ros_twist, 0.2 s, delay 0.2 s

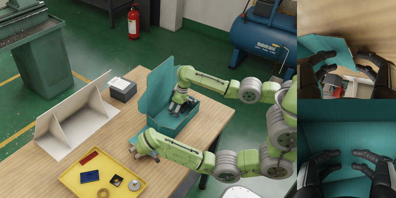R 583 0 4, 1 16 -99, -3 99 16, 24, tips 19 -20 130, 18 20 131, -18 20 130, -18 -20 131. L 565 300 22, 40 -32 -86, 32 93 -20, 45, tips 18 30 130, 18 -30 130, -18 -30 130, -18 31 130. Base. Camera 74 871 1018, 47 -57 -67, -77 -63 0

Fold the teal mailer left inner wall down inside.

right_twist: {linear: {x: 0.000, y: 0.000, z: 0.000}, angular: {x: 0.00, y: 0.00, z: 0.00}}
right_gripper: {position: 0.027}
right_thumb: {thumb_x: 0.000, thumb_y: 0.000, thumb_z: 0.000}
right_index: {index_x: 0.000, index_y: 0.000, index_z: 0.000}
right_middle: {middle_x: 0.000, middle_y: 0.000, middle_z: 0.000}
right_ring: {ring_x: 0.000, ring_y: 0.000, ring_z: 0.000}
left_twist: {linear: {x: 0.030, y: -0.014, z: 0.006}, angular: {x: -0.22, y: -0.03, z: 0.89}}
left_gripper: {position: 0.045}
left_thumb: {thumb_x: 0.000, thumb_y: 0.000, thumb_z: 0.000}
left_index: {index_x: 0.000, index_y: 0.000, index_z: 0.000}
left_middle: {middle_x: 0.000, middle_y: 0.000, middle_z: 0.000}
left_ring: {ring_x: 0.000, ring_y: 0.000, ring_z: 0.000}
cmd_vel: {linear: {x: 0.000, y: 0.000}, angular: {z: 0.00}}
